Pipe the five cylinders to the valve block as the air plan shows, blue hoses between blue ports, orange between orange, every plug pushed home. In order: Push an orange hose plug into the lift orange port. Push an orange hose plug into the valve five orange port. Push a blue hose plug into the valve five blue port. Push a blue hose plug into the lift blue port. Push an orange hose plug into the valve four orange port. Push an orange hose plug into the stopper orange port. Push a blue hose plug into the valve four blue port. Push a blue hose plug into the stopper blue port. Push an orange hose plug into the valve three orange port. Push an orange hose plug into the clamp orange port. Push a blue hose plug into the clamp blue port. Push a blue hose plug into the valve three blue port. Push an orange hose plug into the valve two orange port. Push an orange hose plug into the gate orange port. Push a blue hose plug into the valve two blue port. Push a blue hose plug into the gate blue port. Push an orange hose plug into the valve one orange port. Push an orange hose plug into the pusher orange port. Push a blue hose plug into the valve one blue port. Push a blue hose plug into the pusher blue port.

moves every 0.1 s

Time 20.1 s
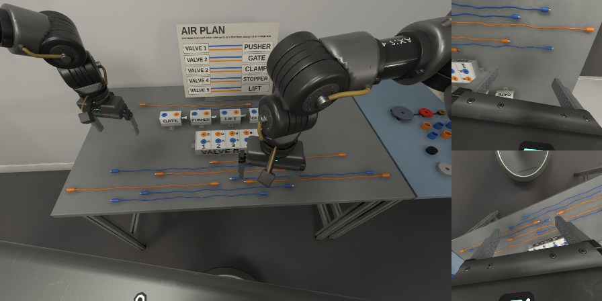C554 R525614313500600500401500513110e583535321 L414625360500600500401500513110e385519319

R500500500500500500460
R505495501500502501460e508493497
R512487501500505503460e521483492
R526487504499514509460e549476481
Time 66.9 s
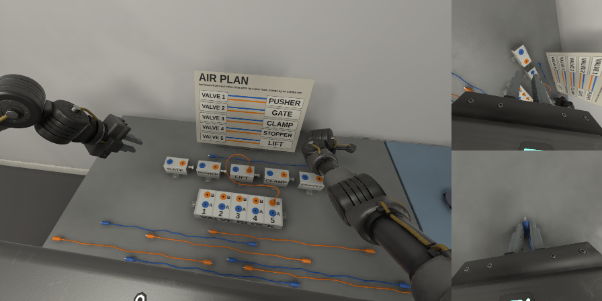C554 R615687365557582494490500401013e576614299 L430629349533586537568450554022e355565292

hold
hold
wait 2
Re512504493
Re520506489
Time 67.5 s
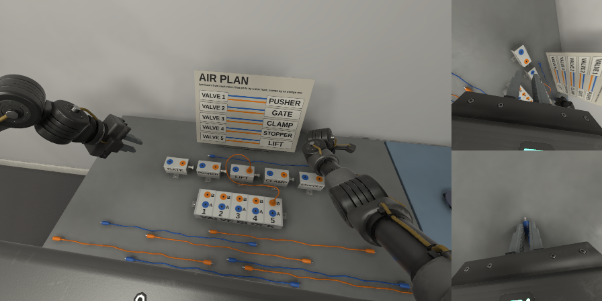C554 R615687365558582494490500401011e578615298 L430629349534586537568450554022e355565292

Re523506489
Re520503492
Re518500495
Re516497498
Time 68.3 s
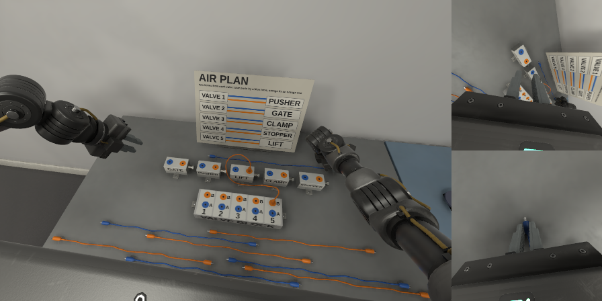C554 R616687365558582494490500401011e590614296 L430629349533586537568450554022e355565292

Re503486511
Re500484514
Re497481516
Re493479518
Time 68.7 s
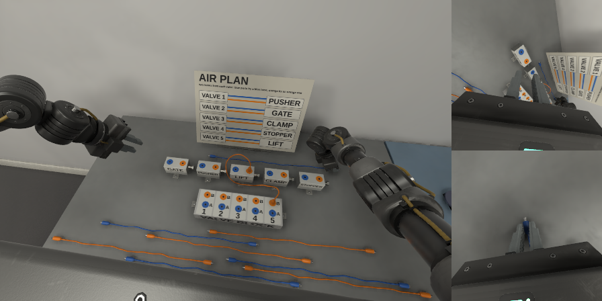C554 R616687365558582494490500401011e590608301 L430629349533586537568450554022e355565292

R501495500e495480516
R507481498e510485508
R519467496
R540460493500501499500
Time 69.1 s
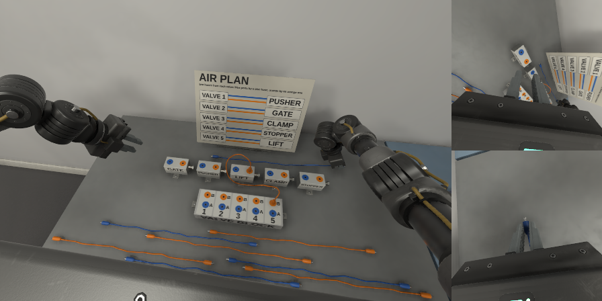C554 R620678364557582495490500400011e594601304 L431629349534586537568450554022e355565292

R557463489499501497500
R568472487499501496500
R571479487499500496500
R573483487500500496500
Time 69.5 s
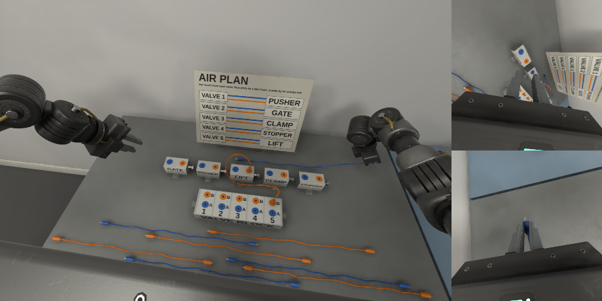C554 R646668359561579493489500401011e609596300 L430629349533586537568450554022e355565292

R572484487500500496500
R573484485500500497500
R572484483500500497500
R570485476500500497500
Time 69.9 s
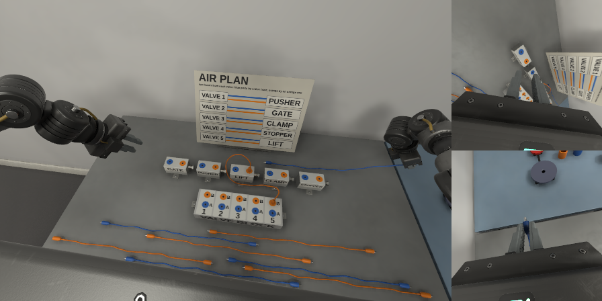C554 R675662353564576492489500401011e622590295 L430629349533586537568450554022e355565292

R564487467500500497500
R553490453
R543493442500501500500
R536494434500501501500
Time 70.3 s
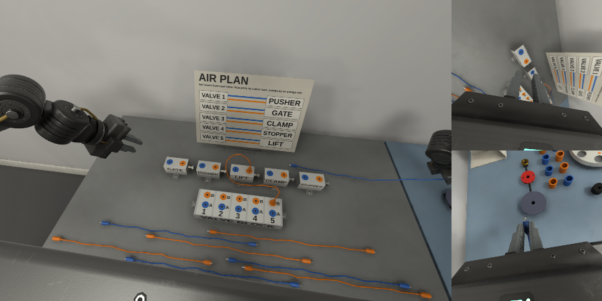C554 R695658334566575492488500401011e637588280 L430629349534586537568450554022e355565292

R531495432500501502500
R529496432500501502500
R529496432500502502500
R529496432500502502500
